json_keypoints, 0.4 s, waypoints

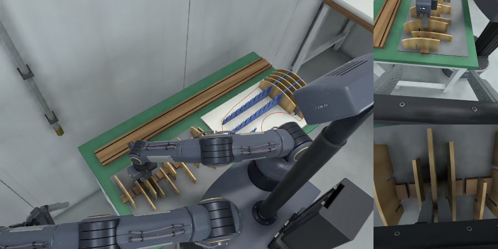R 413 210 52, 0 1 -100, -11 -99 -1, 6. L 395 511 211, -9 -76 -64, -99 11 0, 110. Base. Camera -22 465 1191, 37 -42 -83, -69 -72 5
{"right": {"points": [412.9, 208.9, 172.0, 414.3, 223.1, 52.2, 411.5, 197.6, 51.9]}, "left": {"points": [405.5, 602.0, 287.6, 330.4, 517.8, 210.8, 459.6, 503.5, 210.2]}, "base": [0.0, 0.0, 0.000]}

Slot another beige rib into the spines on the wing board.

{"right": {"points": [412.6, 208.2, 185.1, 413.9, 219.9, 65.3, 411.6, 199.6, 65.0]}, "left": {"points": [405.5, 602.0, 287.6, 330.4, 517.9, 210.7, 459.6, 503.5, 210.1]}, "base": [-0.1, 0.0, 0.000]}
